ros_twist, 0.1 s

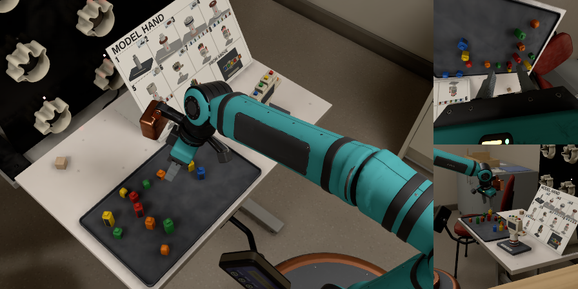R 518 -91 157, 31 24 -92, -15 97 20, 45. Camera 155 405 1089, 26 -52 -81, -90 -44 -1

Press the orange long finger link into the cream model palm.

twist: {linear: {x: 0.058, y: 0.194, z: -0.103}, angular: {x: -0.38, y: 0.45, z: 0.27}}
gripper: {position: 0.037}
